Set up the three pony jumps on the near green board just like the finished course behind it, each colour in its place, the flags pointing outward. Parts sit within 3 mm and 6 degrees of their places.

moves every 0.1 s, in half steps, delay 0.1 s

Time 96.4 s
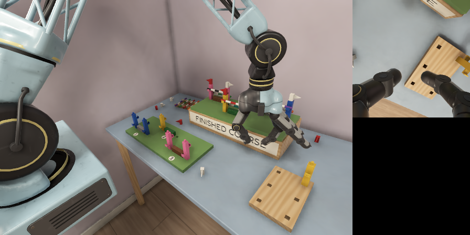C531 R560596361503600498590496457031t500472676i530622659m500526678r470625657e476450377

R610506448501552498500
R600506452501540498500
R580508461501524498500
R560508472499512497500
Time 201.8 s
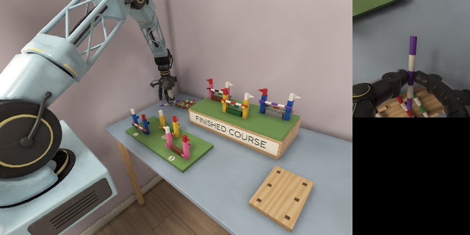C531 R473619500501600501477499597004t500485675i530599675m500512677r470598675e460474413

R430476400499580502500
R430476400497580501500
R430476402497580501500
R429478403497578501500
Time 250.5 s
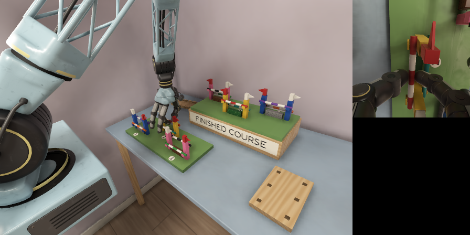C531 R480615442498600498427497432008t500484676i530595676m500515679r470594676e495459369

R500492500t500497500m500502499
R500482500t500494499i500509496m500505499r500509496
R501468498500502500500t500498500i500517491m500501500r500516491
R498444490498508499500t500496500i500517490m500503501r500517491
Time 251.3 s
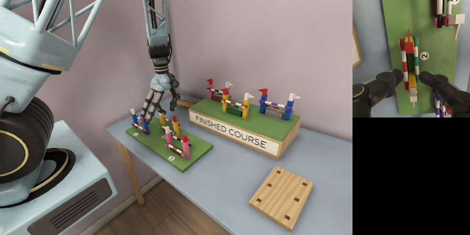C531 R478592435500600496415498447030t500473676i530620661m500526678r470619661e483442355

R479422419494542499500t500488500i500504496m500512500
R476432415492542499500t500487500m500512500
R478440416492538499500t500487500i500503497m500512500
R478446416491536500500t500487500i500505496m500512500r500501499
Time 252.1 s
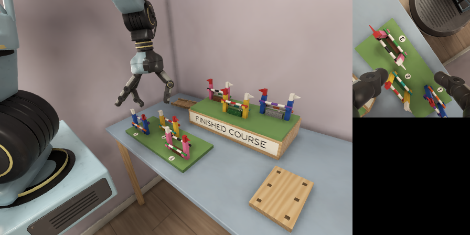C531 R470567400499599489400498498075t500450676i530625657m500548678r470623659e441419329

R483472438497512501500
R487484455497506501500
R494494473
R499500488
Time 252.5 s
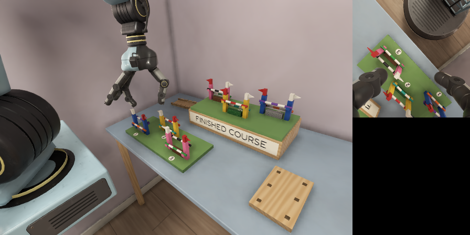C531 R467563390498599488400498504075t500450676i530625657m500548678r470623659e423416326

Rr500503497
hold
hold
hold
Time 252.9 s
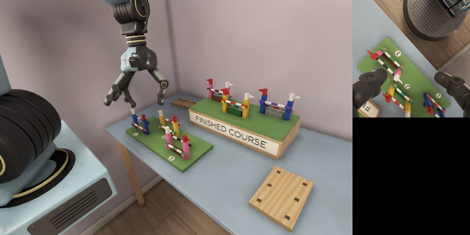C531 R467563390498599488400498504075t500450676i530625657m500548678r470622659e423416327

hold
hold
hold
hold
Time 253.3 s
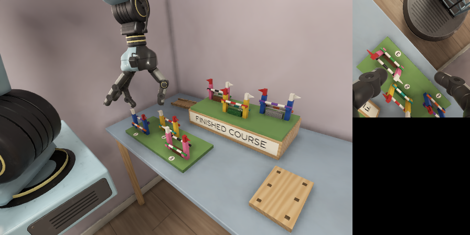C531 R467563390498599487400498504075t500450676i530625657m500548678r470622659e423416326

hold
hold
hold
hold
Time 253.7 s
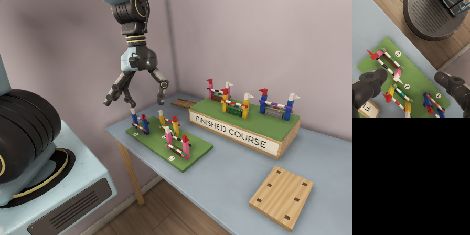C531 R467563390498599487400498504075t500450676i530625657m500548678r470622659e423416326

done
